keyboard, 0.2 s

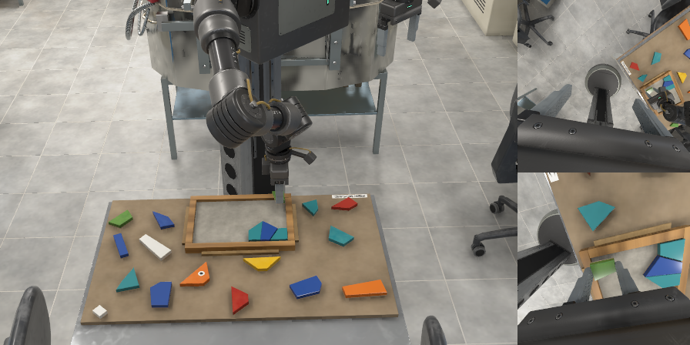R 29 1105 1338, 0 100 0, 1 0 -100, 41. L 337 735 1486, 0 100 0, -75 0 -66, 110. Base. Camera 1172, -1 61 79, 100 2 0

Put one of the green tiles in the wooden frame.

R> f5 x10
